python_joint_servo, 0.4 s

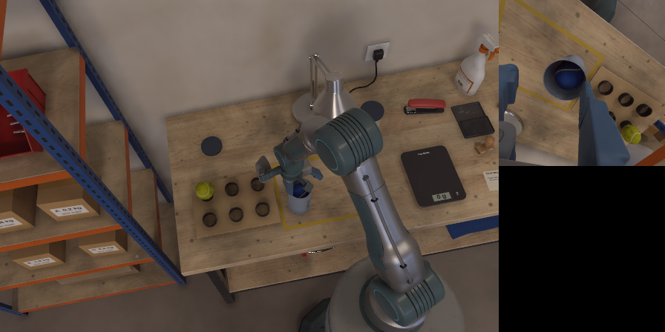R joints -23 35 120 1 25 8, 455 183 167, 0 0 -100, -25 97 0, 90. Torso joints 405. Camera -148 304 1531, 46 0 -89, -17 -98 -9
arm.servo_j([-0.404, 0.612, 2.097, 0.011, 0.428, 0.141])
arm.gripper.move(0.090)
torso.move(0.405)

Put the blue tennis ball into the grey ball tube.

arm.servo_j([-0.405, 0.588, 2.098, 0.010, 0.451, 0.143])
